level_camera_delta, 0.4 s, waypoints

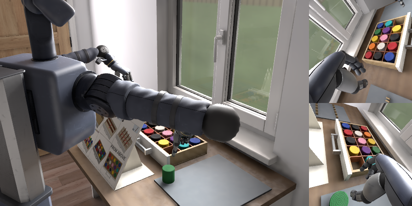R 71 625 1028, -25 97 4, 10 -2 99, 36, tips 15 12 124, 15 82 125, 6 44 74, -10 40 66, -22 40 58. L -171 510 1479, 9 100 -2, -97 9 22, 16, tips 15 -31 125, 24 -62 125, 7 -63 125, -10 -40 66, -21 -39 60. Camera 753, -1 38 93, 100 2 0

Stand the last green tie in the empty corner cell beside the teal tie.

R478524447500490501499t500499500i500500500m500500500r500500500l501499501 L500500500500500500499t500500500i500500500m500499501r500500500l500500500
